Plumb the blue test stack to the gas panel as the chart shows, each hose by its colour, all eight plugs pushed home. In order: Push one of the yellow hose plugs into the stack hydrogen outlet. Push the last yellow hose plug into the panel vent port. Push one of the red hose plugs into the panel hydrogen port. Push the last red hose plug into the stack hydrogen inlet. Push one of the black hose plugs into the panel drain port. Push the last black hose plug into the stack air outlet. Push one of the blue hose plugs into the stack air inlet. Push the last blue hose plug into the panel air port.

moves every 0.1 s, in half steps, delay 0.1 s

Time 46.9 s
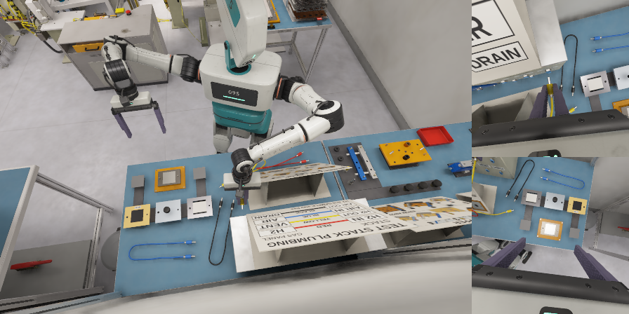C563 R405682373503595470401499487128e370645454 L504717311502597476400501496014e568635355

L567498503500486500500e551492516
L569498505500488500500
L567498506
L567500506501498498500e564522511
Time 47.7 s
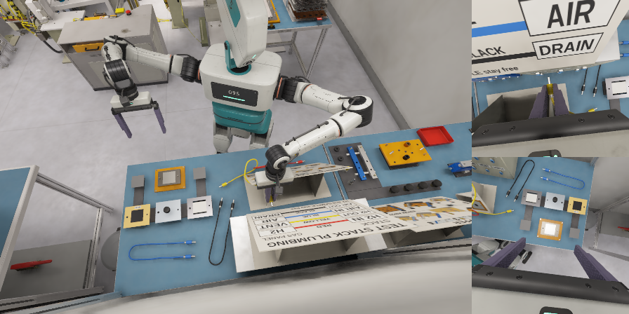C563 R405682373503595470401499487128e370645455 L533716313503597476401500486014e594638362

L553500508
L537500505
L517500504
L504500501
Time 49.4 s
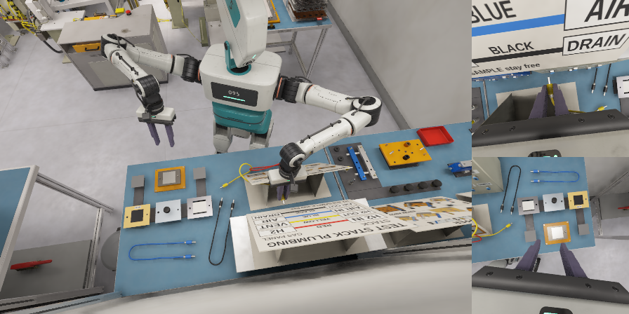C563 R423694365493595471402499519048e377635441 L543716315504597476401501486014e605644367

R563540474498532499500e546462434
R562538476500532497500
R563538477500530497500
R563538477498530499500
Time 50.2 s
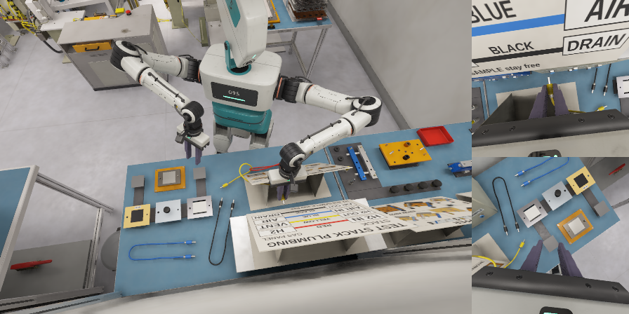C563 R450711355480595478421498562040e403624412 L543716315504597476401501486014e605644367

R553556479498522499500
R552562481498516499500
R551564482498514499500e559524453
R550566484498514499500
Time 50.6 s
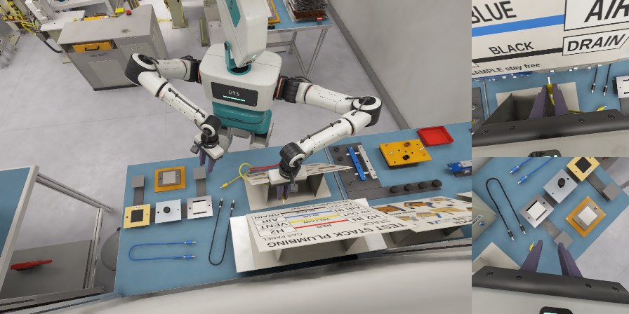C563 R462723350477595481433498574040e417627399 L543716315504597476401501486014e605644367

R550566484498514499500
R550568484498514499500
R550568484498512499500
R543558486500510500500e553540471
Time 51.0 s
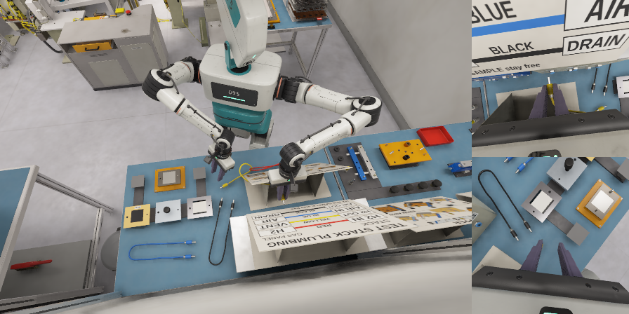C563 R473738347475595483442499581040e430636389 L543716315504597476401501486014e605644367

R533544488500508500500
R519526492498506499500e514528486
R505510497
hold
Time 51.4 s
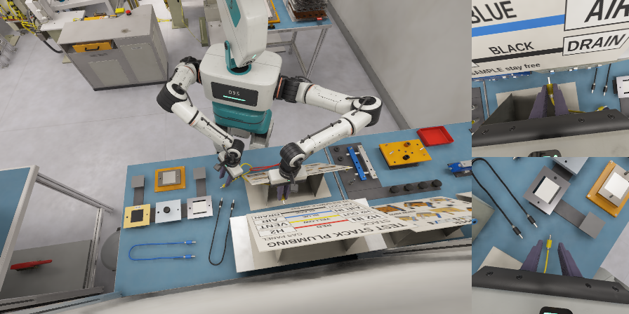C563 R480748345474595485447499585040e439644384 L543716315504597476401501486014e605644367

hold
R502500501500500500494
R502508501
R502518501e494522492
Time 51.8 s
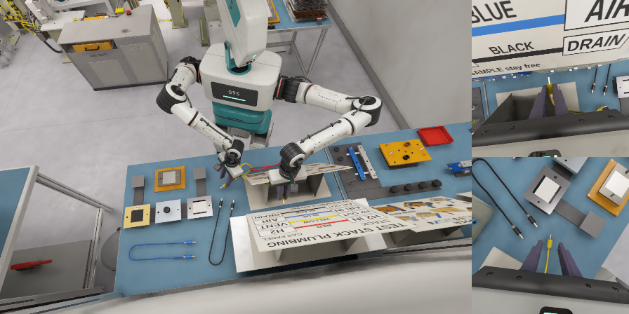C563 R480749345474595485448499585038e438644384 L543716315504597476401501486014e605644367

R503530500
R503538500e495536488
R504540501e492542488
R503540503e490544490
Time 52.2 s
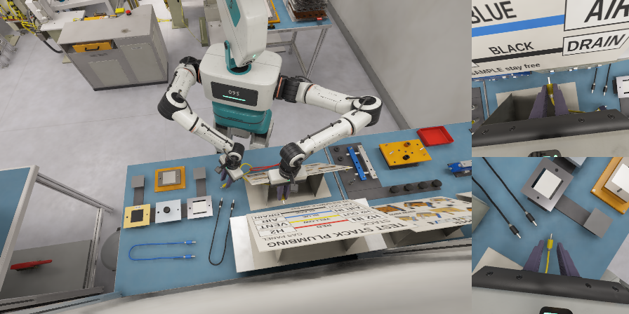C563 R480755345474595485448499585034e438650381 L543716315504597476401501486014e605643367

R502532501
R502522501498500499500
R502512501
hold
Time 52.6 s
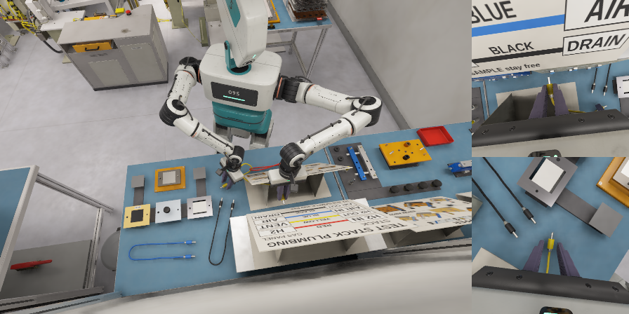C563 R481762345475596485448500585034e437657380 L543716315504597476401501486014e605644367

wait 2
R500504500
R500508500
R500510500
R500508500
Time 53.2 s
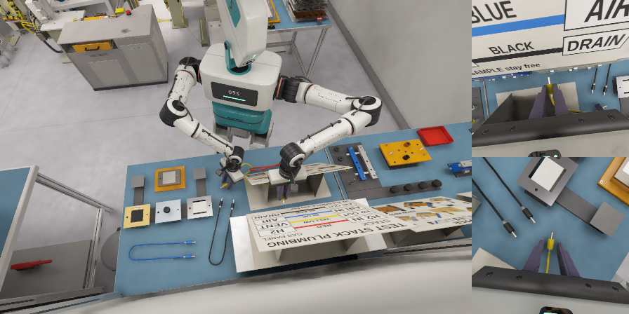C563 R481763345475596485447500585034e437658380 L543716315504597476401501486014e605644367

R500500500
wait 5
R500500500500500500466
hold
hold
hold
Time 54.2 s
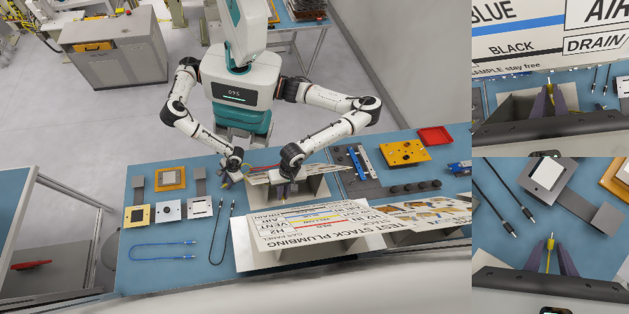C563 R481763345475596485447500585034e437658380 L543716315504597476401501486014e605644367

hold
hold
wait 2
L512500502
L526502503502500501500
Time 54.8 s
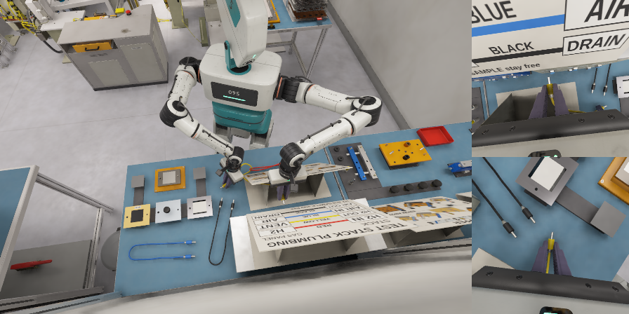C563 R481763345475596485447500585014e437658380 L543716315504597476401501486014e605644367

L540504505503500503500
L549504507503500503500
L553504508502500504500
L555504506503500503500e543540530
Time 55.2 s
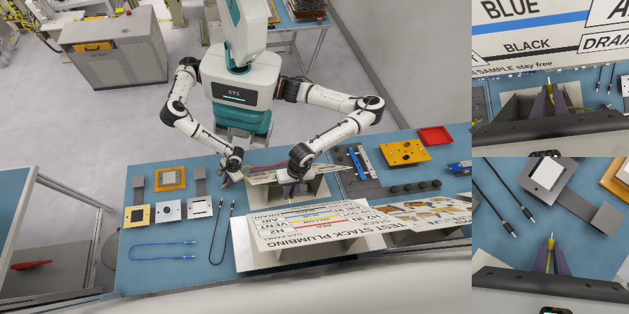C563 R481763345475596485447500585014e437658380 L551717316502598478401499486014e611648371

L555506506503500503500
L552506506503500503500
L552504506503500503500
L553504508503500503500
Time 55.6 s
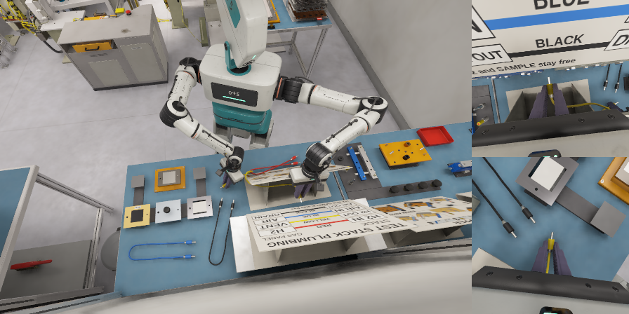C563 R481763345475596485447500585014e437659380 L563718318499598480401496485014e620656378

L553506508505500504500
L552508506503500505500
L550510508502500510500
L550512508503498513500
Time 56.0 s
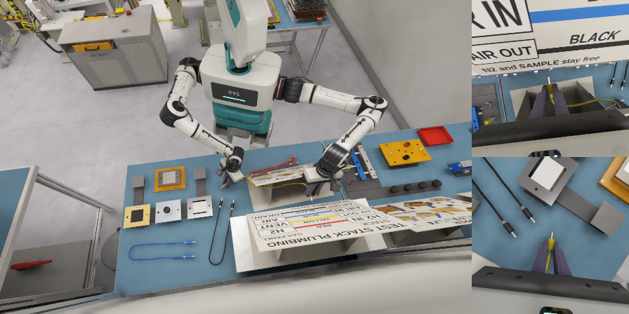C563 R481763345475596485447500585014e437659380 L574720320495598482401493485014e626663386

L549514507503498515500
L548514508502498517500
L548514508502498517500
L548514508502498517500
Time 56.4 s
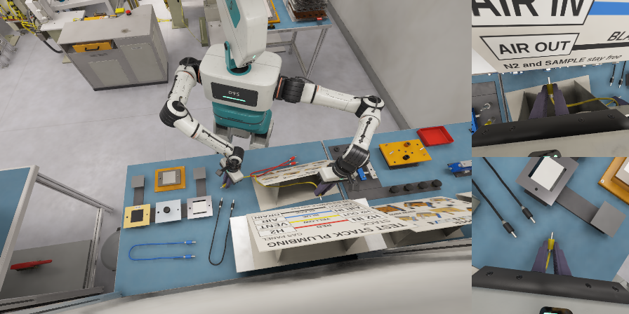C563 R481763345475596485447500585014e437659380 L585723321484597483403481483014e631673395

L546516507502498517500
L546514507502500517500
L537510505501500514500
L527508502500498510500
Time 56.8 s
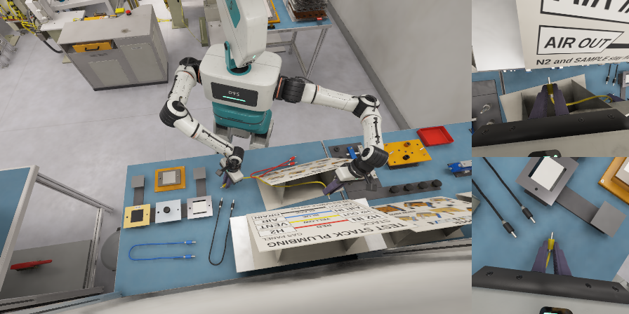C563 R481763345475596485447500585014e437659380 L595726323471594484407468482014e633680403

L514506501
hold
hold
hold
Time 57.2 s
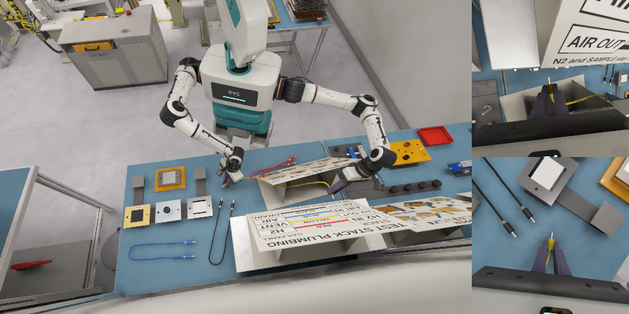C563 R481763345475596485448500585014e437659380 L598727324466593483409463481014e634682405

hold
hold
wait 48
R501492496500496500500
R505480491498490499500
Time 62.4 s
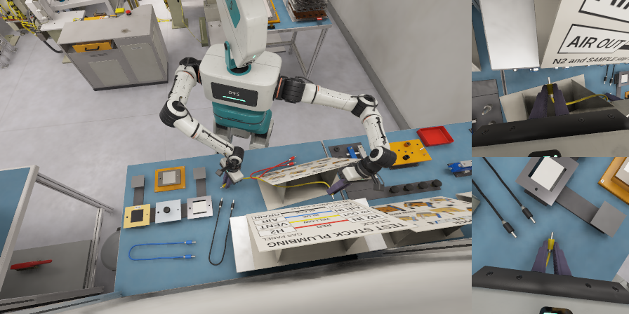C563 R481763345475596485447500585014e437659380 L598727324467593483409464481014e634682405

R507470485497486497500
R509464479495482496500
R512466479494480495500
R513474477494480492500
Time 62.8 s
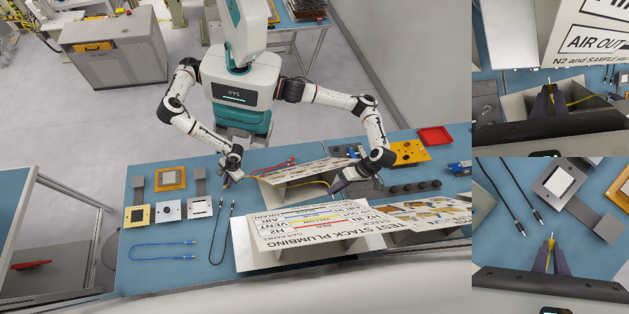C563 R483756341479596479438503578014e435655381 L598727324467593483409464481014e634682405

R515484476493480489500
R516490474493478489500e485494503
R518492476492478491500
R516492474492478491500
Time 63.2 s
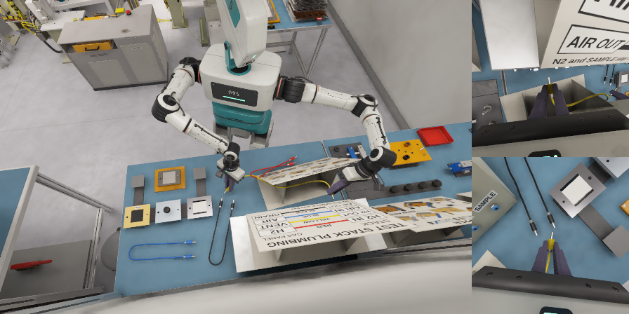C563 R486753336490595472426512567014e431653382 L598727324467593483409464481014e634682405

R518492476493478489500
R517492473492480488500
R518492476492480488500
R518492476493478489500
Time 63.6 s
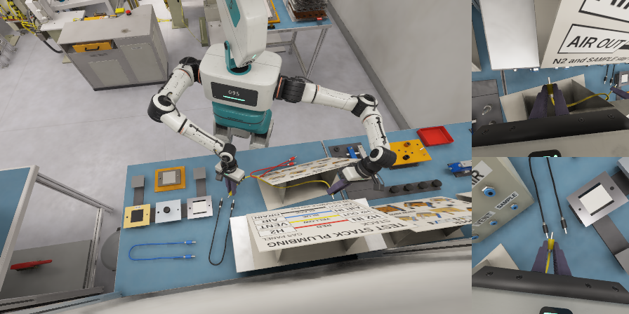C563 R490751331502594466418521553014e427654382 L598727324467593483409464481014e634682405

R518492476493478489500
R518492476493480489500
R519494477495480488500
R521496478495478488500
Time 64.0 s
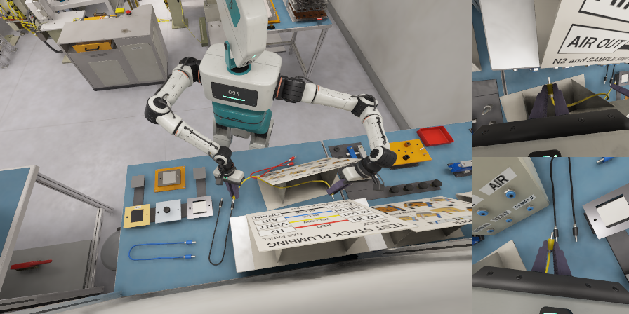C563 R494749326516592463413530538014e422657382 L598727324467593483409464481014e634682405

R525500479496478486500
R528504482496480486500
R528504482497480485500e494530498
R531504481497480485500
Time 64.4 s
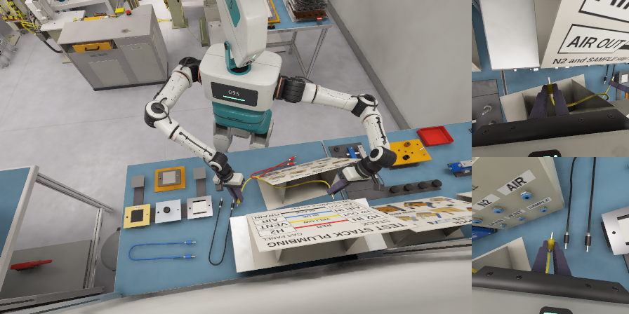C563 R500750321531588464411540523014e419664382 L598727324467593483409464481014e634682405

R531504481497480485500
R530506483497480485500 L500498500502502501500
R530504483497480485500
R531504484499480486500 L500500500500500500500
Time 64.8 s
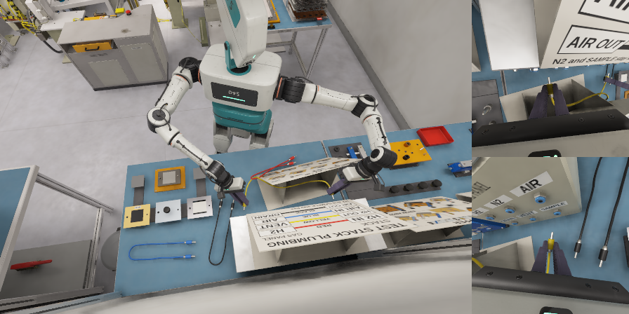C563 R506751317546583469414550509014e418673382 L598727324466593484409463482014e634682405

R532504483499480486500
R534504481499482486500
R535506482497484487500
R538508485499486489500
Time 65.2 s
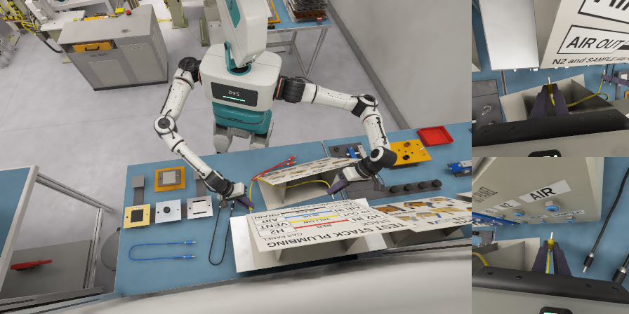C563 R513752313558578476420559496014e422684381 L598727324466593483409463481014e634682405

R533506485499488492500
R525504489499492494500
R512502495
hold
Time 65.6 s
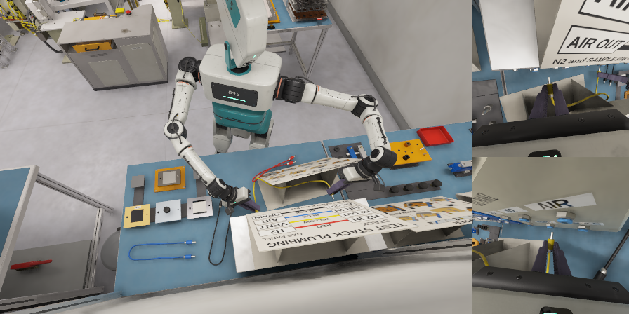C563 R520753311564574481424564490014e430691381 L598727324466593483409463481014e634682405

hold
R503498497
R507496495
R508494494
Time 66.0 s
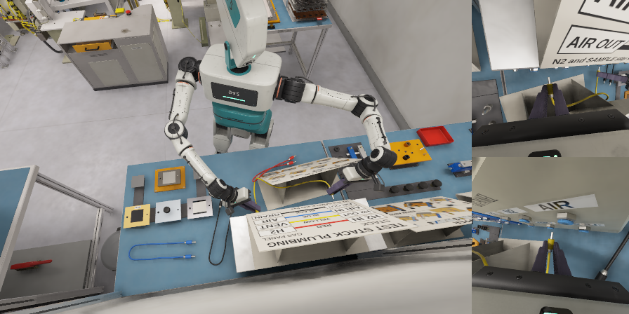C563 R520753310564574481424564490014e431691381 L598727324466593483409463481014e634682405

R506494492
R504496495
hold
hold
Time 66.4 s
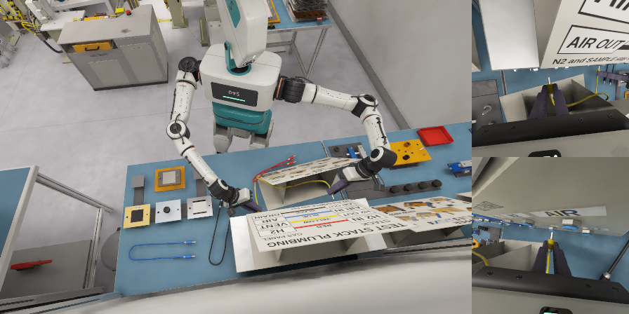C563 R521752309564574481424564490014e434691380 L598727324466593483409463481014e634682405

hold
R500500497
R501500496
R502500494
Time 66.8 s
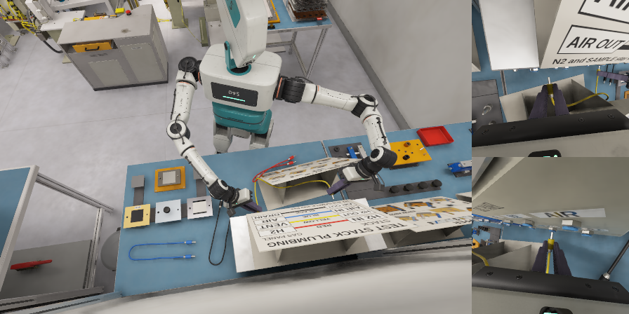C563 R521752309564574481424564490014e434691380 L598727324466593483409463481014e634682405

R501500493
R501500493
R502500491
R502498491
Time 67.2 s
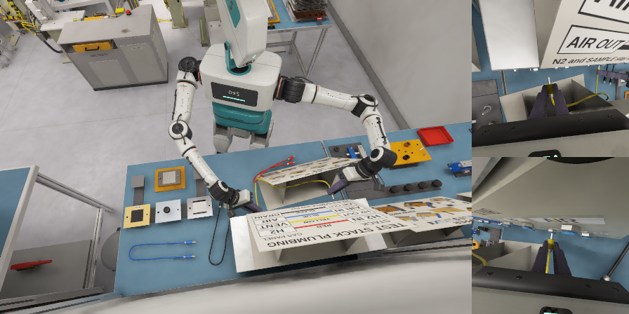C563 R522752308564574481424564490014e436691380 L598727324466593483409463482014e634682405

R502498488
R503500487
R503500487
R503500484 L501502498
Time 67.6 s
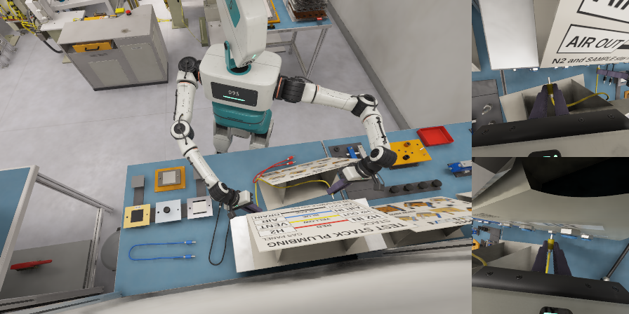C563 R522752307564575482423564490014e438691380 L598727324466593483409463482014e634682405

R503500484
R501502498500500500500
hold
hold
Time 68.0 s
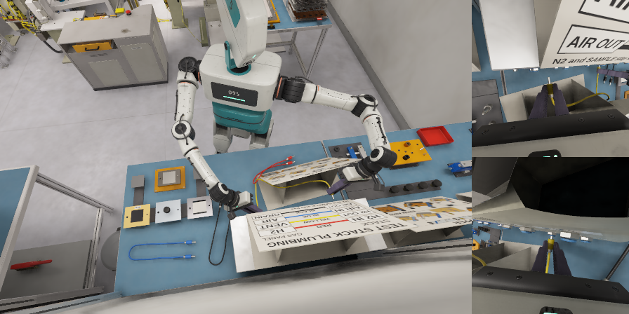C563 R522752306564575482423564490014e439691380 L598727324466593483409463481014e634682405

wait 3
R502500501
R501500498498502499500
R503500497
R502500494
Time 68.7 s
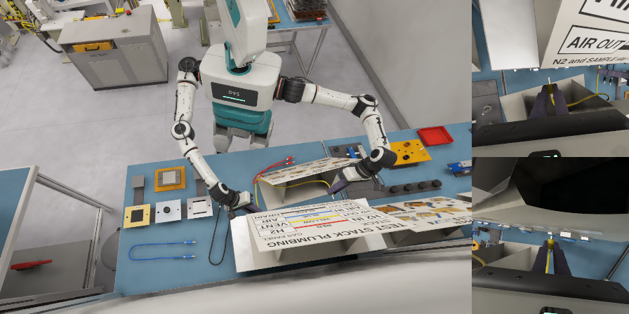C563 R522752306564574481424564490014e438691380 L598727324466593483409463481014e634682405

R502500491
R503500490
R503500487
R504500485
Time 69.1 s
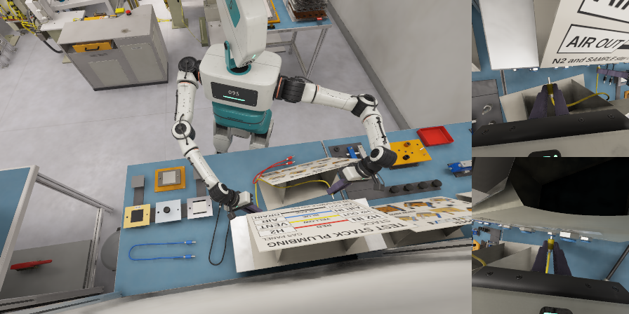C563 R522752306564574482424564491014e439692380 L598727324466593483409463482014e634682405

R504500483
R505500481
R505500478496502499500
R505500475
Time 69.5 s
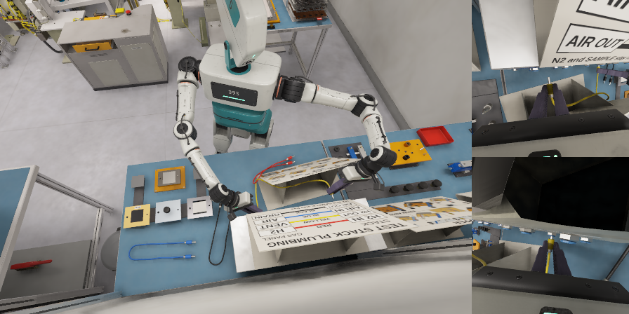C563 R522752306564575483423564491014e441691380 L598727324466593483409463482014e634682405

R506500474
R506500474
R506500471
hold
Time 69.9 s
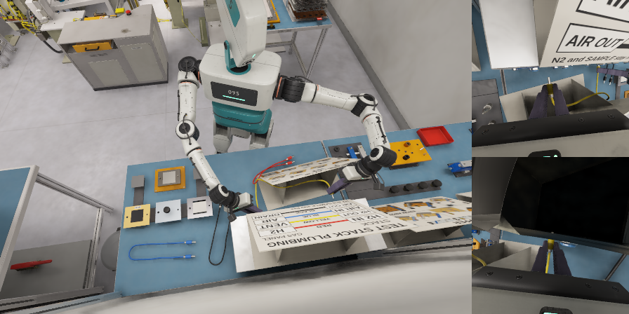C563 R522752306564575484423563490014e444691380 L598727324466593483409463482014e634682405

R503504497500500500500
hold
hold
hold
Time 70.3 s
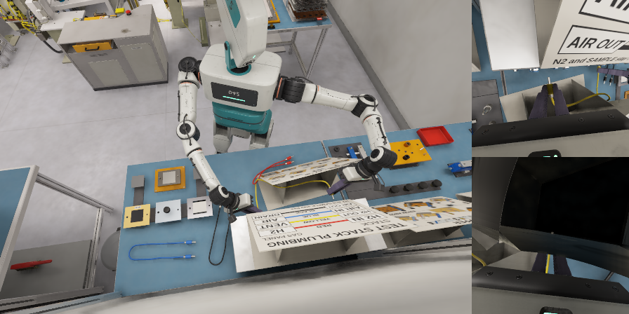C563 R522752305564575485423563490014e444691380 L598727324466593483409463481014e634682405

hold
hold
hold
R502504494
R505504488
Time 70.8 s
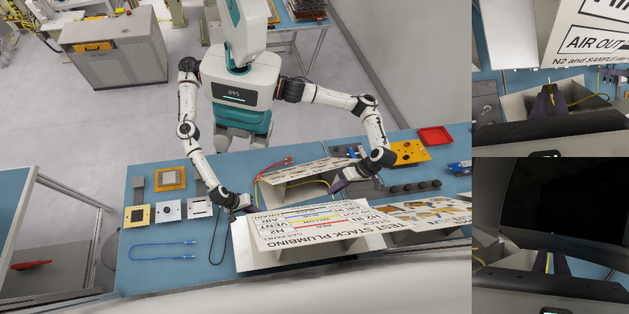C563 R522752305564575485423563490014e444691380 L598727324466593483409463482014e634682405

R504504483
hold
hold
hold
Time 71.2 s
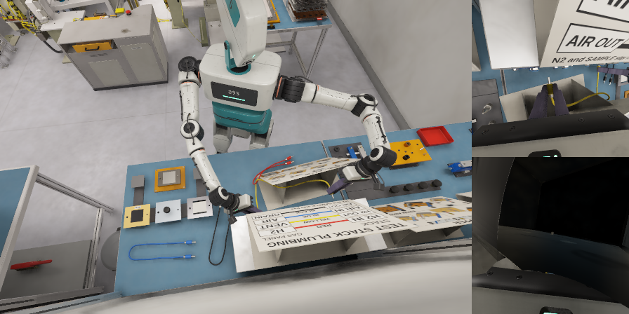C563 R522752305564575486423563490014e449691380 L598727324466593483409463482014e634682405

R502504494498502499500
R502504491497502500500
R504504493497502500500
R502504494
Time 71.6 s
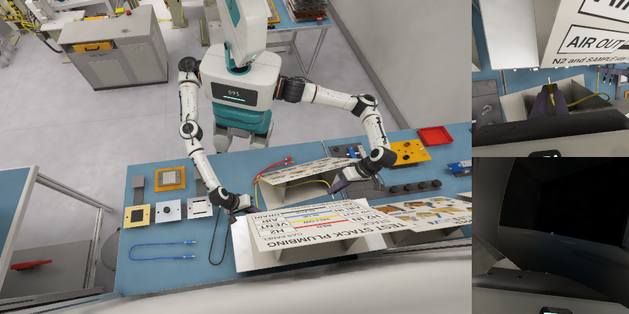C563 R522752305564576486423563490014e447691380 L598727324466593483409463482014e634682405

R503504497
R501502498
hold
hold
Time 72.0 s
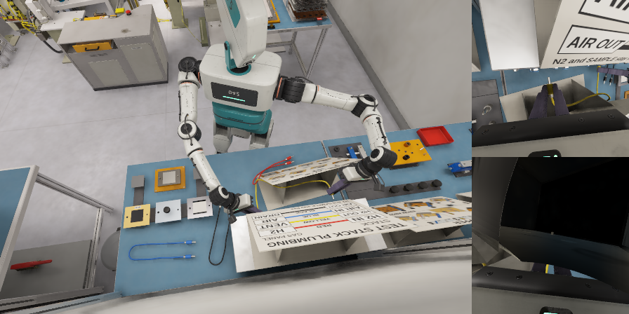C563 R522752305564575485423563490014e446691380 L598727324466593483409463481014e634682405

R502502501
R502502504
hold
R501502506
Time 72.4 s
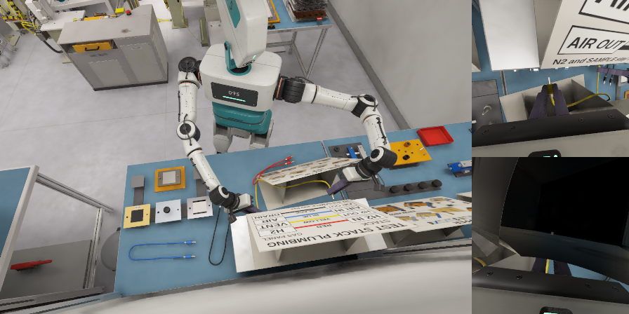C563 R522752305564575485423563490014e445691380 L598727323466593483409463481014e634682405

hold
hold
hold
R500498500500500500500
hold
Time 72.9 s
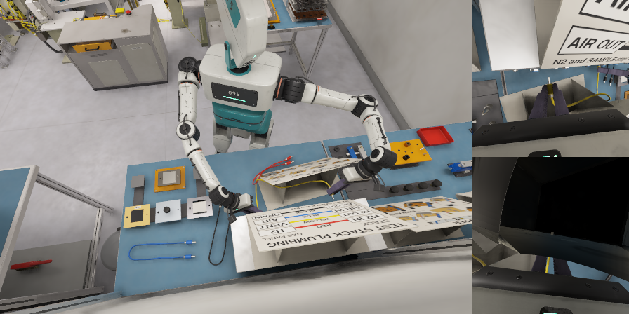C563 R522752305564575485423563490014e444691380 L598727323466593483409463481014e634682405

hold
hold
R500500500500500500500
hold
hold
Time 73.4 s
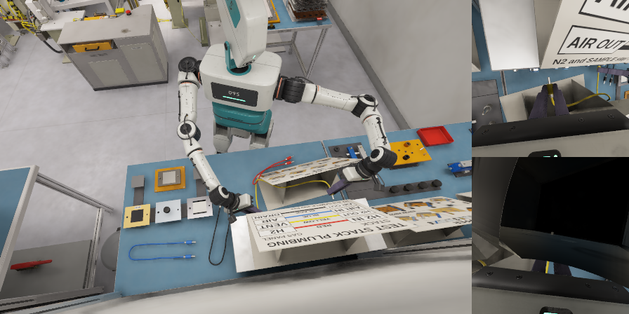C563 R522752305564575485423563491014e445691380 L598727324466593483409463481014e634682405

hold
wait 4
R500500500500500500516
R500502503
R501504506
